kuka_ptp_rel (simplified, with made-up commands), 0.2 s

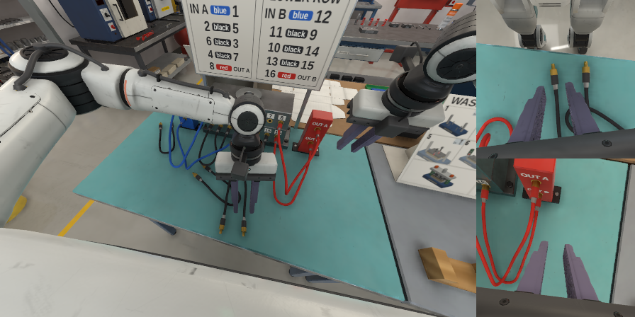R joints 89 51 -75 114 79 -97 66, 484 -228 1048, 29 -3 -96, -11 -99 0, 25. L joints 93 21 -101 108 107 -79 -88, 308 26 939, -29 -4 -96, -15 99 0, 32. Torso joints 401. Base. Head 10 52. Camera 144 13 1363, 61 11 -79, 17 -98 0

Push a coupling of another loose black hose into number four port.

L: PTP_REL {A1 -2.58, A2 -1.22, A3 -1.68, A4 -0.16, A5 -2.87, A6 1.46, A7 -0.51}
